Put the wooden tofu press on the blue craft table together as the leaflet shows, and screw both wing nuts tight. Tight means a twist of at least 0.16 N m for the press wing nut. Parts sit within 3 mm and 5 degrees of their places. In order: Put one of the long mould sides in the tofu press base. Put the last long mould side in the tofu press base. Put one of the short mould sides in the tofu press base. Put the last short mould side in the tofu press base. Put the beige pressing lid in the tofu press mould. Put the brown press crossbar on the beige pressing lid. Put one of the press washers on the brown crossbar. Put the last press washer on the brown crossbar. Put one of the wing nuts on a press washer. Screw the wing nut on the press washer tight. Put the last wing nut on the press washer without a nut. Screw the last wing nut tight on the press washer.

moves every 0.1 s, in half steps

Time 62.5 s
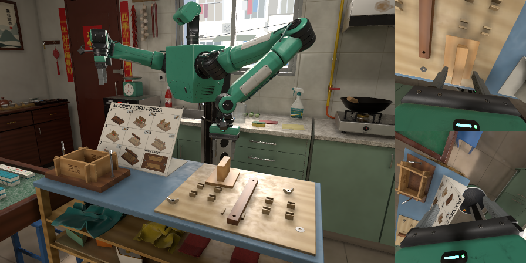C515 R386525574499600500479499598110e362480663 L529591493500600500406500534061e597474507

hold
L500498503500500500497
hold
hold
L502500501
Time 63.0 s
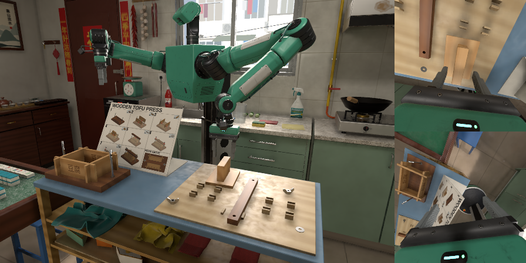C515 R386525574499600500479499598110e362480663 L529591493500600500406500534062e597474507

L503512500
L506526499
L504542501
L502550501
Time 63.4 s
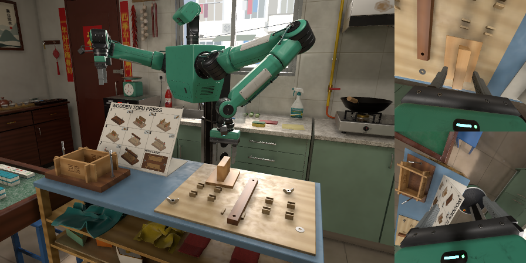C515 R386525574499600500479499598110e362480663 L530596492500600500406500534062e595476504

L502544501
L502530501
hold
L500500503
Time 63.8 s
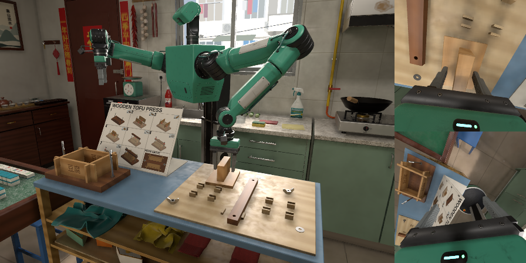C515 R386525574499600501479499598110e362480664 L530604492500600500406500534062e593481500

hold
L500498503500500500460
L500498503500500500460
L500498503500500500460
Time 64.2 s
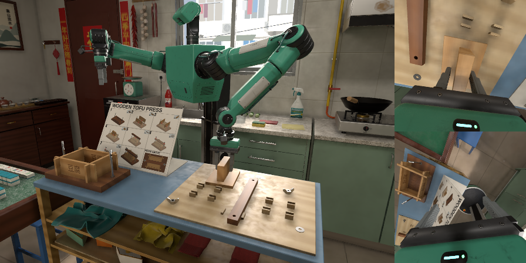C515 R386525574499600500479499598110e362480663 L530604492500600500406500534035e593481500

L500498503500500500465
hold
hold
L500490503
L500476500500502500500e510494513
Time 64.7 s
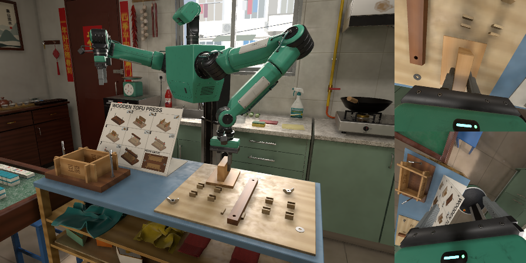C515 R386525574499600500479499598110e362480663 L530604492500600500406500534028e593480500

L493450500499510502500
L483420502498520499500
L469408504498526499500
L453416502500526500500
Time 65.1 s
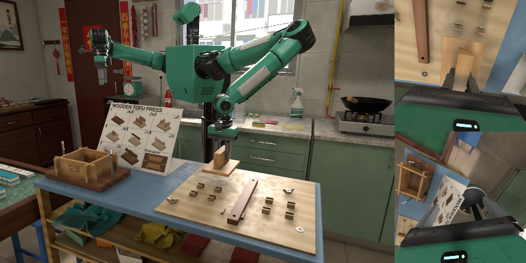C515 R386525574499600500479499598110e362480664 L526589491501600499411501546028e597475506

L440434497500528500500
L433452492501532498500
L422462487501534498500
L409466484500532500500
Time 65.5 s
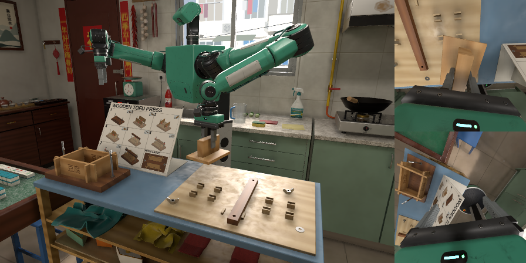C515 R386525574499600501479499598110e362480663 L512578490502600500424501565028e593480500

L401468486499530502500
L400472490500530500500
L400472490498530499500
L397470488498530499500
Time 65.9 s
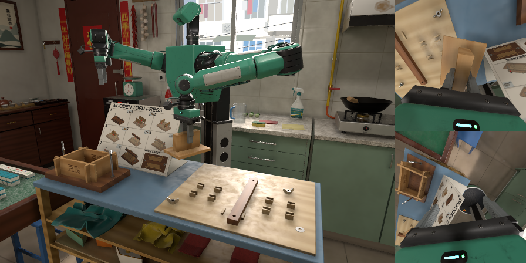C515 R386525574499600500479499598110e362480664 L490572486502600499441502581028e580498487

L397468490500530500500
L397468498500530500500e400578453
L399468502499530502500e394564461
L399470504497530500500e390556467
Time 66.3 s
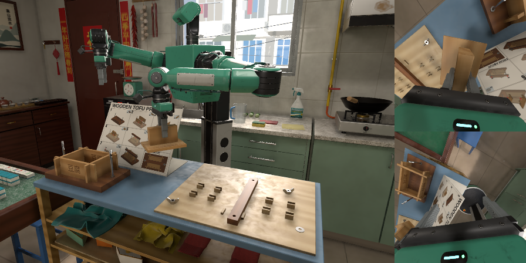C515 R386525574499600501479499598110e362480664 L468565485502600499461502592028e559514477

L398472506498530499500
L395474506500532500500
L396476512499532502500
L401474518497530500500
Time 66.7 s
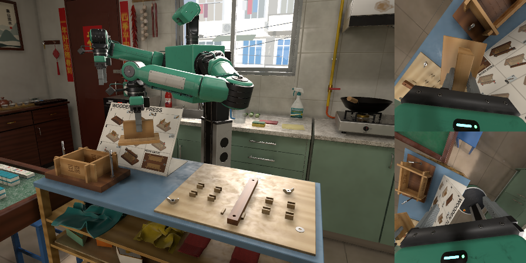C515 R386525574499600501479499598110e362480664 L445561486503600498484502599028e534524473

L402472521497530500500e389488494
L400468520500530500500e394460495
L398464519500530500500e393460502
L397462520499530502500e393458510
